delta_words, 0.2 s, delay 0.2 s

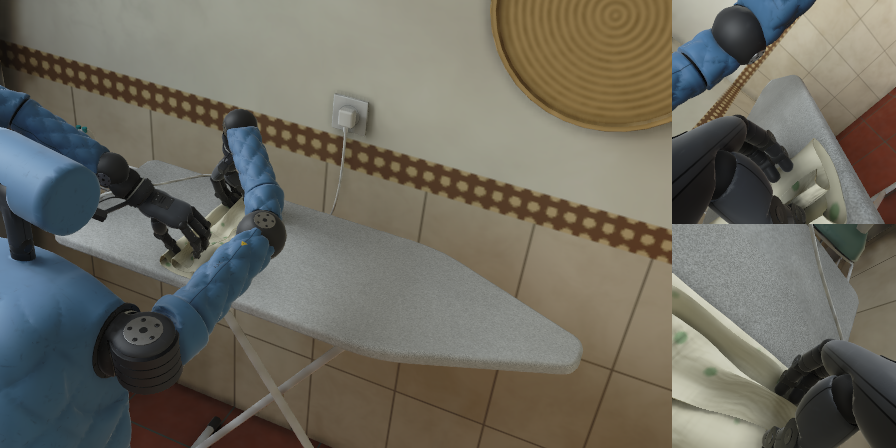R -143 1017 1560, 44 90 1, -75 36 55, 37, tips 17 23 124, 26 75 125, 6 77 124, -15 76 121. L -238 1018 1368, 31 95 8, -91 26 32, 35, tips 17 -22 123, 26 -75 124, 6 -74 124, -15 -74 122. Camera 1930, 4 56 83, 100 -7 0

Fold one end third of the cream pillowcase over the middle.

R left 12 up 7 away 6 tipaway 1 ccw 1 tipleft 5 open 14t500490500i501505500m500503500r500503500 L left 14 up 6 away 5 tipaway 1 ccw 1 tipleft 3 open 16t500510500i500494500m500494500r499494499
